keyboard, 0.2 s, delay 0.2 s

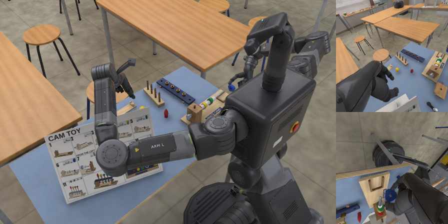R 339 1050 1207, -86 31 -39, 48 72 -49, 21, tips 15 21 124, 15 70 125, 7 45 62, -10 43 56, -22 42 51. L -152 828 916, 44 90 0, 27 -13 -95, 13, tips 15 -26 124, 15 -65 125, 7 -43 74, -10 -40 66, -22 -39 60. Base. Camera 1878, 0 72 70, 100 0 0

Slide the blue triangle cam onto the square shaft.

R> x15 L> d37 f11 w5 k3 q6 l2 x9 thumb 0 -2 0 index 1 4 0
